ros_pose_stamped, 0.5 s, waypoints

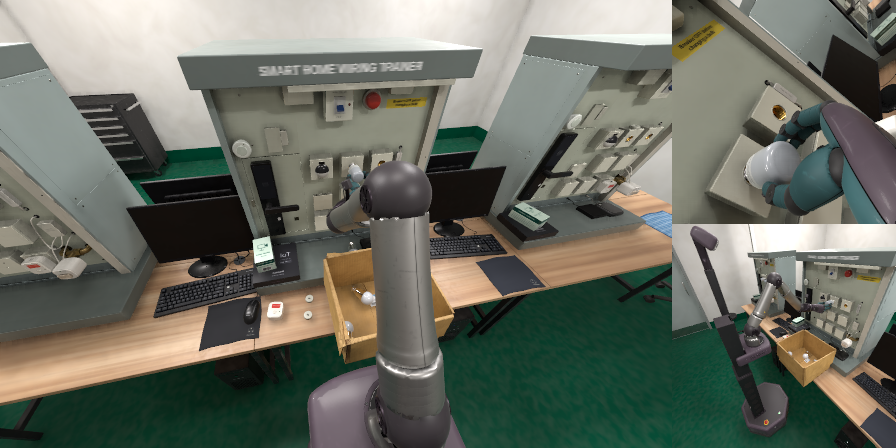R 713 -84 515, 100 0 1, 0 -100 -2, 40, tips 15 18 124, 24 73 126, 6 73 125, -10 42 56, -22 42 51. Base. Head -12 43. Camera 24 138 949, 71 -15 -68, -20 -98 0
pose: {position: {x: 0.7127, y: -0.0843, z: 0.5148}, orientation: {x: -0.703, y: 0.005, z: -0.711, w: 0.006}}
gripper: {position: 0.0400}
thumb: {thumb_x: 0.0154, thumb_y: 0.0181, thumb_z: 0.1244}
index: {index_x: 0.0239, index_y: 0.0732, index_z: 0.1256}
middle: {middle_x: 0.0057, middle_y: 0.0729, middle_z: 0.1251}
ring: {ring_x: -0.0104, ring_y: 0.0423, ring_z: 0.0561}
little: {little_x: -0.0221, little_y: 0.0422, little_z: 0.0508}
base: {forward: 0.0000, left: 0.0000, turn_left: 0.000}
head: {pan: -0.202, tilt: 0.751}

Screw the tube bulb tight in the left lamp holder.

pose: {position: {x: 0.7126, y: -0.0846, z: 0.5154}, orientation: {x: -0.686, y: 0.159, z: -0.692, w: 0.156}}
gripper: {position: 0.0469}
thumb: {thumb_x: 0.0152, thumb_y: 0.0134, thumb_z: 0.1245}
index: {index_x: 0.0240, index_y: 0.0777, index_z: 0.1258}
middle: {middle_x: 0.0057, middle_y: 0.0777, middle_z: 0.1256}
ring: {ring_x: -0.0107, ring_y: 0.0426, ring_z: 0.0559}
little: {little_x: -0.0218, little_y: 0.0422, little_z: 0.0506}
